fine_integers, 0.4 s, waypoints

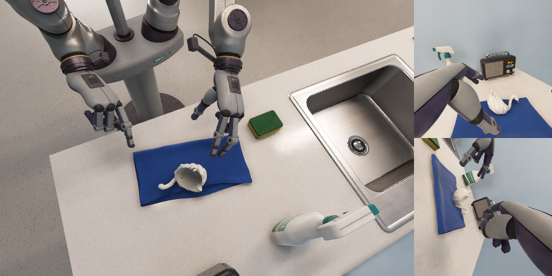R 528 -243 135, 46 -41 -79, 88 36 32, 0, tips 36 86 104, 29 124 132, 5 28 83, -11 24 77. L 660 -42 155, 13 -57 -81, -96 14 -25, 106, tips 17 13 135, 28 -115 137, 6 -115 138, -11 -30 88. Camera 842 -199 647, -31 28 -91, 56 83 6
52795,-24331,13540,14788,19885,-792,0,3580,8611,10386,2942,12427,13249,550,2809,8337,-1056,2444,7709,66027,-4229,15512,17262,-21548,8055,10560,1660,1258,13532,2841,-11506,13720,550,-11547,13764,-1086,-3045,8837

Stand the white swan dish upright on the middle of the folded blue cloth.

52769,-24346,13557,14784,19885,-783,0,3574,8616,10393,2931,12432,13245,550,2807,8322,-1060,2419,7708,67289,-7721,14057,22985,-21468,4687,10560,1658,1287,13606,2834,-11533,13744,550,-11552,13844,-1105,-3026,8785
